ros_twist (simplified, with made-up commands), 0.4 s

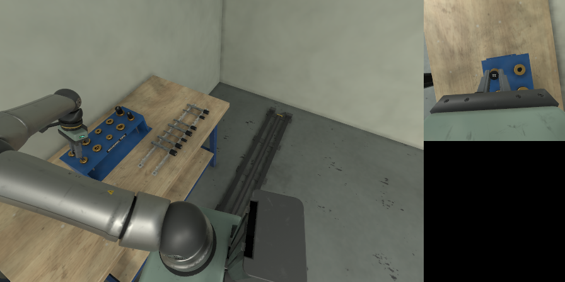R 569 -200 193, 14 39 -91, 94 -34 0, 18. Base. Camera -50 78 827, 14 -58 -80, -97 -24 0

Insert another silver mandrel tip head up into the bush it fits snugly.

twist: {linear: {x: 0.000, y: 0.001, z: -0.076}, angular: {x: 0.00, y: 0.00, z: 0.00}}
gripper: {position: 0.000}
cmd_vel: {linear: {x: 0.000, y: 0.000}, angular: {z: 0.000}}
